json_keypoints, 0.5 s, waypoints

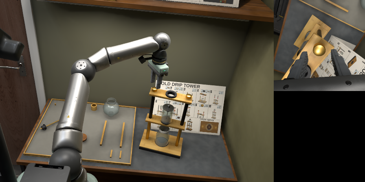R 521 -317 1190, 0 0 -100, 88 48 0, 44. Base. Camera -553 -210 1910, 81 -2 -59, 4 -100 8
{"arm": {"points": [521.1, -316.3, 1309.5, 493.3, -332.3, 1189.5, 549.7, -301.2, 1189.6]}, "base": [0.0, 0.0, 0.000]}

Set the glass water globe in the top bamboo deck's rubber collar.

{"arm": {"points": [540.9, -231.1, 1311.0, 528.9, -264.1, 1191.8, 575.4, -219.6, 1192.2]}, "base": [0.0, 0.1, 0.000]}
